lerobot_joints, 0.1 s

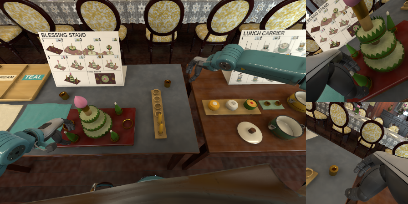R joints 76 56 -88 95 -126 41 -114, 572 -260 153, 4 31 -95, 99 -12 0, 46, tips 15 17 124, 21 78 125, 4 77 125. L joints -14 50 -3 127 32 -60 35, 368 313 79, -2 -12 -99, -100 0 2, 46, tips 15 -16 125, 21 -77 125, 4 -78 126. Torso joints 364. Base. Head -8 55. Camera 121 -10 609, 57 -8 -82, -14 -99 0
{"right_j1.pos": 76.1, "right_j2.pos": 55.8, "right_j3.pos": -88.5, "right_j4.pos": 94.6, "right_j5.pos": -126.1, "right_j6.pos": 41.4, "right_j7.pos": -113.9, "right_grip.pos": 48, "right_thumb_x.pos": 15.2, "right_thumb_y.pos": 16.5, "right_thumb_z.pos": 124.1, "right_index_x.pos": 20.9, "right_index_y.pos": 77.6, "right_index_z.pos": 125.1, "right_middle_x.pos": 4.1, "right_middle_y.pos": 77.3, "right_middle_z.pos": 125.0, "left_j1.pos": -14.4, "left_j2.pos": 50.4, "left_j3.pos": -2.7, "left_j4.pos": 127.3, "left_j5.pos": 31.9, "left_j6.pos": -60.2, "left_j7.pos": 35.2, "left_grip.pos": 48, "left_thumb_x.pos": 15.0, "left_thumb_y.pos": -16.4, "left_thumb_z.pos": 124.5, "left_index_x.pos": 20.9, "left_index_y.pos": -77.1, "left_index_z.pos": 125.2, "left_middle_x.pos": 4.2, "left_middle_y.pos": -77.7, "left_middle_z.pos": 125.8, "t1.pos": 364.3, "forward.pos": 0.0, "left.pos": 0.0, "turn_left.pos": 0.0, "pan.pos": -8.0, "tilt.pos": 55.0}

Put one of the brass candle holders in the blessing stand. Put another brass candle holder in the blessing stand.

{"right_j1.pos": 76.1, "right_j2.pos": 55.8, "right_j3.pos": -88.5, "right_j4.pos": 94.6, "right_j5.pos": -126.0, "right_j6.pos": 41.4, "right_j7.pos": -113.9, "right_grip.pos": 48, "right_thumb_x.pos": 15.3, "right_thumb_y.pos": 16.2, "right_thumb_z.pos": 123.6, "right_index_x.pos": 20.9, "right_index_y.pos": 77.6, "right_index_z.pos": 125.0, "right_middle_x.pos": 4.2, "right_middle_y.pos": 77.4, "right_middle_z.pos": 124.9, "left_j1.pos": -13.9, "left_j2.pos": 53.5, "left_j3.pos": 0.9, "left_j4.pos": 131.9, "left_j5.pos": 36.0, "left_j6.pos": -64.8, "left_j7.pos": 37.1, "left_grip.pos": 48, "left_thumb_x.pos": 15.2, "left_thumb_y.pos": -16.0, "left_thumb_z.pos": 124.5, "left_index_x.pos": 20.8, "left_index_y.pos": -77.1, "left_index_z.pos": 125.1, "left_middle_x.pos": 4.3, "left_middle_y.pos": -77.8, "left_middle_z.pos": 125.8, "t1.pos": 364.3, "forward.pos": 0.0, "left.pos": -0.1, "turn_left.pos": 0.0, "pan.pos": -7.9, "tilt.pos": 55.0}
